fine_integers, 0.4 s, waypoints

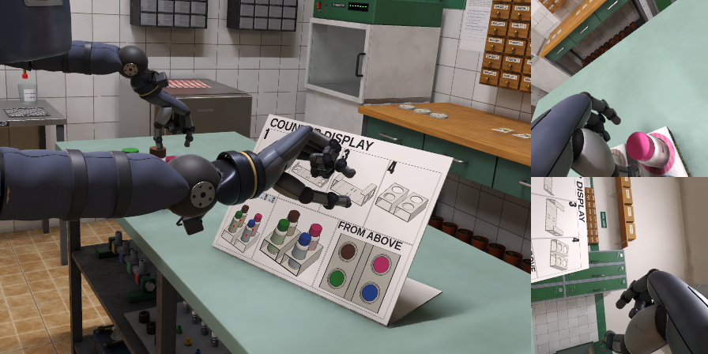R 600 -120 270, 92 18 -34, 5 83 56, 20, tips 15 22 124, 15 71 125, 6 43 74, -10 40 66, -21 39 59. L 197 488 149, 0 0 -100, -67 -74 0, 40, tips 15 -9 124, 15 -84 125, 6 -43 74, -10 -41 66, -21 -39 60. Base. Camera 587 -918 510, -11 95 -29, 99 13 6
60020,-12046,27033,4341,19140,5575,1982,1507,2237,12420,1500,7120,12516,617,4319,7374,-984,4016,6624,-2137,3917,5939,19744,48788,14871,-29255,11329,-36,3968,1474,-918,12432,1538,-8445,12536,644,-4327,7402,-985,-4076,6589,-2140,-3876,5983,0,0,0

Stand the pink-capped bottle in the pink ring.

60004,-12051,27053,4341,19141,5574,1967,1491,2239,12415,1491,7126,12492,607,4328,7299,-988,4022,6652,-2151,3916,5884,17225,61213,20152,-28130,14015,60,3937,1455,-879,12438,1463,-8514,12525,645,-4328,7412,-987,-4075,6598,-2120,-3882,6001,-2,1,0
